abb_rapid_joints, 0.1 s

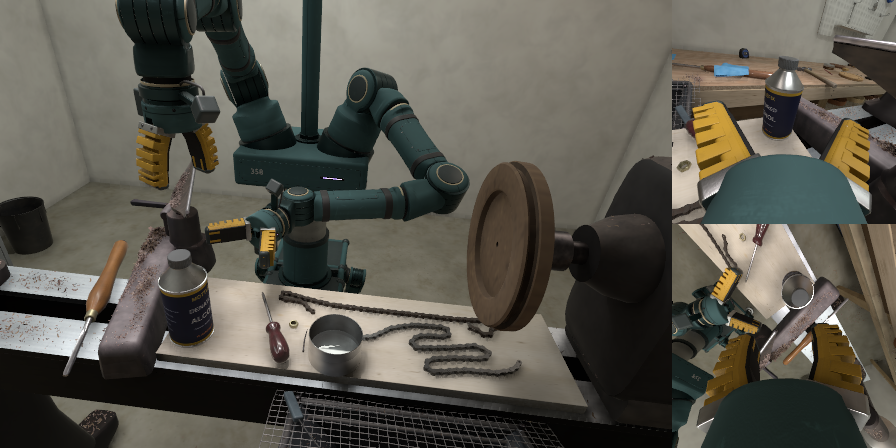R joints -23 57 -21 46 -2 83 129, 697 -74 294, 0 0 -100, 88 -47 0, 55. L joints 44 99 63 113 -26 -50 92, 635 -33 127, 91 -42 0, -42 -91 0, 87. Torso joints 180. Camera 1183 181 517, -86 -6 -50, -10 99 6
T_ROB_R: MoveAbsJ [-22.7,56.5,-21.0,46.0,-2.4,82.7,128.6], vmax, fine, tool0;
T_ROB_R: g_MoveTo 55.4;
T_ROB_L: MoveAbsJ [43.9,98.7,63.3,112.7,-25.6,-50.5,91.5], vmax, fine, tool0;
T_ROB_L: g_MoveTo 87.2;
Set_torso [180.4];

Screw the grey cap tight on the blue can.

Stop;
